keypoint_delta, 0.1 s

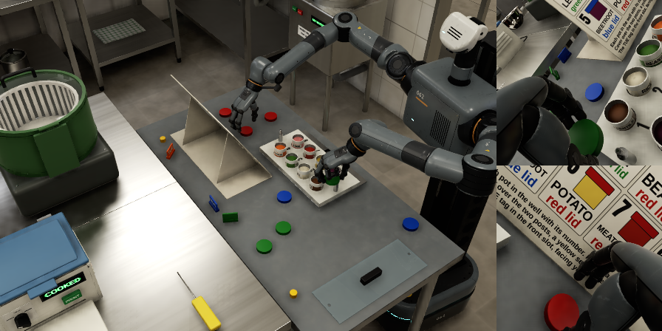R -48 1300 1625, 0 100 0, -76 0 -65, 66, tips 16 6 124, 27 88 125, 6 88 125, -13 40 67. L 235 1231 1251, 0 100 0, 100 0 5, 44, tips 17 -16 123, 26 -76 124, 6 -76 124, -14 -43 57. Base. Camera 1349, -2 68 73, 100 3 0

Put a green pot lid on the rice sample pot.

R500500500504500503497500497t500500500i500500500m500500500r500500500 L475500535483501498513500502t501490499i500505499m500505499r500500500 B500500500
